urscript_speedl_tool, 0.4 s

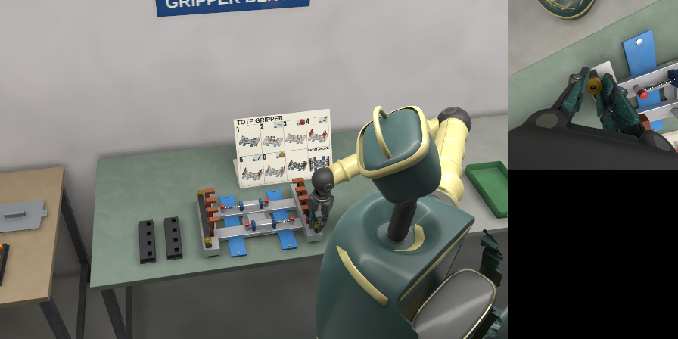R 265 1472 1282, 1 100 0, -87 1 50, 23. Base. Camera 1568, 1 68 73, 100 -2 0

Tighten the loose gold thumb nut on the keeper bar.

speedl(in_tool([0.000, 0.000, -0.002, 0.00, 0.01, 0.86]), a=5)
rq_move(168)
set_base([0.000, 0.000, 0.002])
